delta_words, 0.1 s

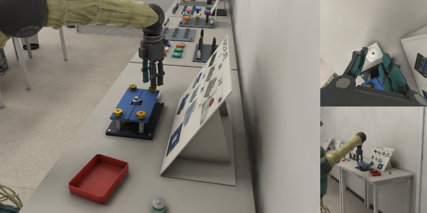R -24 460 1004, 1 100 0, 56 0 -83, 42. Base. Camera 1358, 0 50 87, 100 -1 0

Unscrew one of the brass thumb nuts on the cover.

R left 1 up 21 near 2 cw 25 B500500500
